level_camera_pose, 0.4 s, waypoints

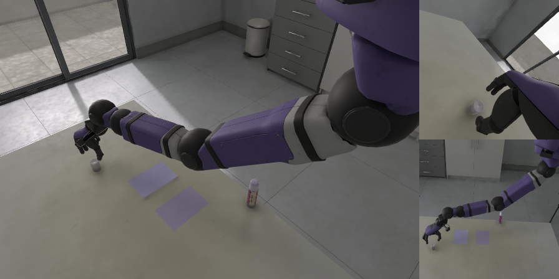R -404 690 695, 1 100 -1, -86 1 51, 59, tips 15 10 122, 24 85 123, 6 85 123, -8 32 78, -19 32 71. Base. Camera 771, 0 67 74, 100 0 0
R399673424501600499414501551059t500500500i500500500m500500500r500500500l500500500 B500500500

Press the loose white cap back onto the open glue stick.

R399675424501600499414501551060m501500500r499500500l500500501
